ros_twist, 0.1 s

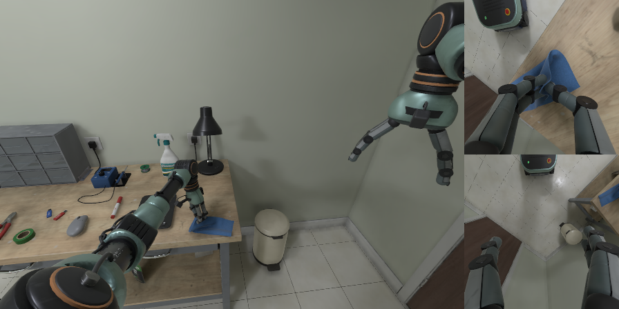R 604 12 1279, 0 0 -100, 0 100 0, 126, tips 0 -75 146, 12 74 147, -12 74 147. L 503 529 851, -3 -25 -97, 15 96 -25, 0, tips 0 13 144, 12 0 145, -12 0 145. Camera 126 59 1501, 68 54 -50, 62 -78 0

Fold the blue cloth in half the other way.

right_twist: {linear: {x: 0.000, y: 0.000, z: 0.000}, angular: {x: 0.00, y: 0.00, z: 0.00}}
right_gripper: {position: 0.126}
right_thumb: {thumb_x: 0.000, thumb_y: 0.000, thumb_z: 0.000}
right_index: {index_x: 0.000, index_y: 0.000, index_z: 0.000}
right_middle: {middle_x: 0.000, middle_y: 0.000, middle_z: 0.000}
left_twist: {linear: {x: 0.000, y: 0.000, z: 0.000}, angular: {x: 0.00, y: 0.00, z: 0.00}}
left_gripper: {position: 0.000}
left_thumb: {thumb_x: 0.000, thumb_y: 0.000, thumb_z: 0.000}
left_index: {index_x: 0.000, index_y: 0.000, index_z: 0.000}
left_middle: {middle_x: 0.000, middle_y: 0.000, middle_z: 0.000}
